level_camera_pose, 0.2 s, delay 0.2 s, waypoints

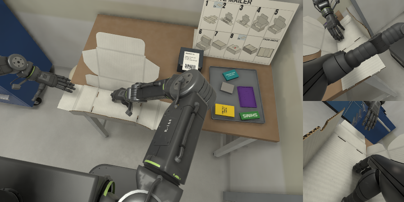R -135 838 371, -2 100 2, -89 -2 46, 76, tips 12 -6 105, 17 85 106, 5 82 105, -11 87 102, -24 85 87. L -448 804 421, -7 100 -2, -100 -7 5, 81, tips 103 -1 26, 22 -120 82, 4 -129 86, -15 -122 82, -32 -103 71. Base. Camera 1652, 1 91 42, 100 -1 0
R466710343498600502411498546076t500500500i500500500m500500500r500500500l500500500 L388701355493600498400493505081t500500500i500500500m500500500r500500500l500500500 B500500500

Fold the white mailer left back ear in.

R467712343498600502411498546079i500498500m498503500l500501500 L389701358491600498401491505081t500501500m499501500r500500499
